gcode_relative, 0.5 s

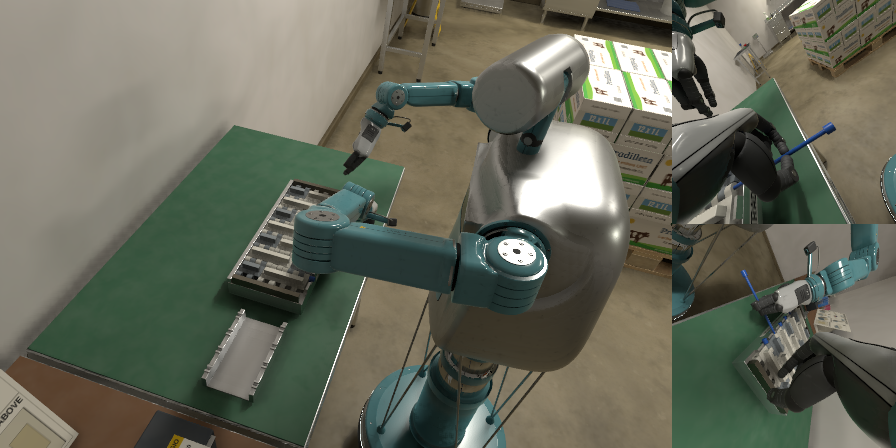R 442 -268 124, 42 0 -91, 0 100 0, 11, tips 16 29 124, 15 65 126, 6 44 74. L 338 -121 36, -10 -1 -99, -11 99 0, 0, tips 18 -35 106, 20 -51 108, 6 -45 63. Base. Camera 210 811 911, 17 -72 -67, -95 -30 8

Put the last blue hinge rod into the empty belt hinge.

T1 G91 G1 X0.0 Y0.0 Z0.0 A0.0 B0.0 C0.0 S10.9
T2 G91 G1 X18.6 Y0.7 Z-0.2 A0.0 B0.0 C0.0 S0.4
